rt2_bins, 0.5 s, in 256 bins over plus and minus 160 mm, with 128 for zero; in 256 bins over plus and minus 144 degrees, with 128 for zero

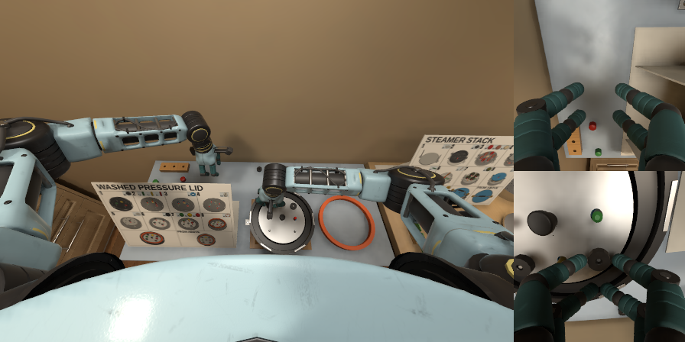R 350 -51 92, 8 -1 -100, 12 99 0, 27, tips 19 -21 130, 19 22 131, -19 9 126, -19 -9 126. L 459 171 156, 0 0 -100, -100 3 0, 34, tips 18 25 131, 19 -25 131, -19 -25 131, -19 25 131. Base. Head 0 60. Camera 120 0 729, 49 0 -87, 0 -100 0

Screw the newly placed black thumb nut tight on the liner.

0 119 140 127 128 128 185 191 128 128 128 128 128 128 128 136 131 128 121 131 128 128 128 128 128 128 178 128 128 128 128 128 128 128 128 128 128 128 128 128 128 128 128 128
